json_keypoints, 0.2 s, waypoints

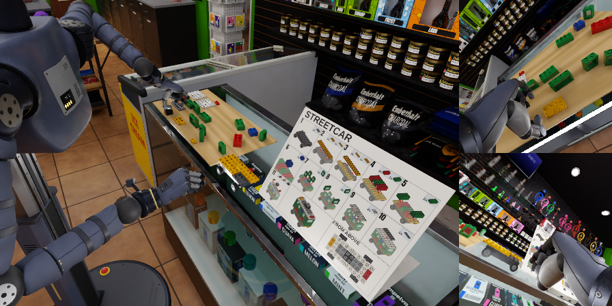R 452 -50 74, 78 37 -50, 45 21 87, 0, tips 21 44 80, 18 47 124, 6 43 74, -10 40 66, -22 39 60. L 316 456 62, 1 1 -100, -88 -47 -2, 24, tips 17 -20 106, 16 -74 108, 7 -44 74, -10 -41 66, -21 -39 60. Base. Camera 511 -748 674, 2 82 -58, 100 -3 0
{"right": {"points": [357.8, -94.8, 133.7, 447.3, -52.6, 65.1, 456.4, -48.4, 82.5], "thumb": [20.9, 43.8, 80.3], "index": [17.7, 47.4, 124.4], "middle": [5.7, 43.2, 74.5], "ring": [-10.2, 40.0, 65.9], "little": [-22.4, 39.1, 59.8]}, "left": {"points": [314.3, 455.3, 182.2, 296.6, 446.0, 61.9, 335.0, 466.6, 62.5], "thumb": [16.6, -20.2, 106.5], "index": [16.4, -73.7, 107.8], "middle": [6.7, -43.7, 73.9], "ring": [-9.8, -40.5, 66.2], "little": [-21.1, -39.0, 59.5]}, "base": [0.0, 0.0, 0.000]}

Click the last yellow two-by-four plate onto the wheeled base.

{"right": {"points": [358.5, -94.2, 133.7, 448.0, -52.1, 65.0, 457.0, -47.7, 82.3], "thumb": [21.1, 44.7, 79.9], "index": [16.8, 48.3, 125.1], "middle": [5.7, 43.2, 74.4], "ring": [-10.2, 40.1, 65.6], "little": [-22.3, 39.1, 59.8]}, "left": {"points": [314.3, 455.3, 176.2, 296.6, 446.0, 55.9, 335.1, 466.6, 56.5], "thumb": [16.5, -20.0, 106.5], "index": [16.4, -73.8, 107.9], "middle": [6.6, -43.8, 73.7], "ring": [-9.9, -40.5, 66.0], "little": [-21.0, -39.1, 58.6]}, "base": [0.1, 0.0, 0.000]}
